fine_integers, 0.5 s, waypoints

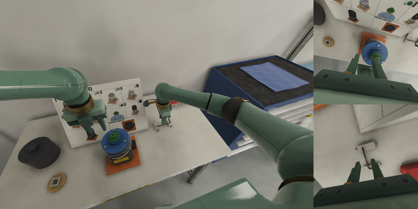R 514 -187 68, 0 -1 -100, 100 -4 0, 31. L 429 110 238, 1 0 -100, 0 -100 0, 38. Base. Camera 120 -25 630, 66 -21 -72, -31 -95 0
51441,-18689,6750,22659,21695,-119,3073,42871,10952,23753,31404,62,84,3770,0,0,0

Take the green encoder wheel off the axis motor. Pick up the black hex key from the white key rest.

51417,-18685,6718,22660,21696,-120,3073,41510,6476,23731,31343,42,77,3770,5,-21,0
